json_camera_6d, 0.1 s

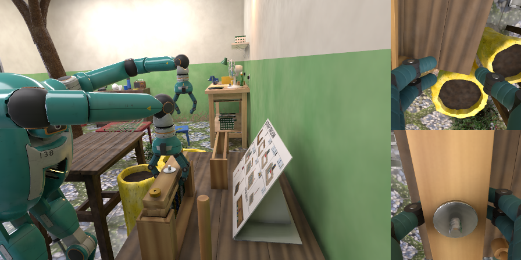R -79 155 722, 7 95 30, 99 -2 -16, 53, tips 0 -36 145, 12 34 146, -12 34 146. L -51 -96 1143, 6 96 28, -100 6 0, 46, tips 0 32 145, 12 -31 146, -12 -31 146. Base. Camera 504, -6 -96 -28
{"right": {"position": [-0.079, 0.155, 0.722], "rotation": [0.148, -0.306, 0.940, 0.987, -0.020, -0.162], "gripper": 0.053, "thumb": [0.000, -0.036, 0.145], "index": [0.012, 0.034, 0.146], "middle": [-0.012, 0.034, 0.146]}, "left": {"position": [-0.051, -0.096, 1.143], "rotation": [0.017, 0.279, -0.960, -0.998, 0.061, 0.000], "gripper": 0.046, "thumb": [0.000, 0.032, 0.145], "index": [0.012, -0.031, 0.146], "middle": [-0.012, -0.031, 0.146]}, "base": [0.000, 0.000, 0.000]}

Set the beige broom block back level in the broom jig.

{"right": {"position": [-0.079, 0.155, 0.722], "rotation": [0.147, -0.303, 0.941, 0.987, -0.021, -0.160], "gripper": 0.038, "thumb": [0.000, 0.001, 0.131], "index": [0.012, 0.005, 0.138], "middle": [-0.012, 0.004, 0.137]}, "left": {"position": [-0.052, -0.097, 1.143], "rotation": [0.017, 0.278, -0.960, -0.998, 0.062, 0.001], "gripper": 0.046, "thumb": [0.000, 0.032, 0.145], "index": [0.012, -0.032, 0.146], "middle": [-0.012, -0.031, 0.146]}, "base": [0.000, 0.000, 0.000]}
